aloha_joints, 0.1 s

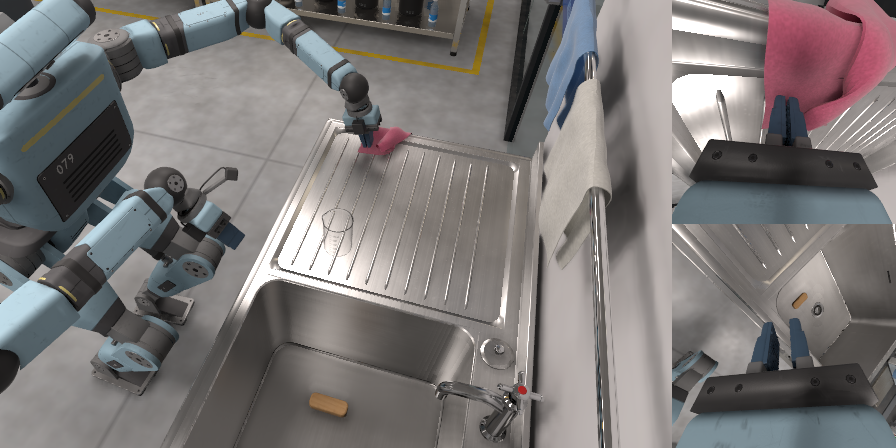R joints 99 39 -94 122 -120 78 23, 556 -119 1035, 61 11 -79, 74 -45 50, 17. L joints 94 52 -103 85 85 -67 -53, 715 409 911, 27 0 -96, 96 3 27, 2. Torso joints 215. Camera 944 -663 1831, -19 62 -76, 96 29 0
[1.641, 0.902, -1.806, 1.475, 1.477, -1.171, -0.931, 0.03, 1.733, 0.678, -1.639, 2.137, -2.092, 1.358, 0.399, 0.18, 0.215]

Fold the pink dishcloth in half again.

[1.649, 0.907, -1.820, 1.512, 1.473, -1.170, -0.899, 0.07, 1.734, 0.677, -1.637, 2.135, -2.088, 1.359, 0.397, 0.18, 0.214]
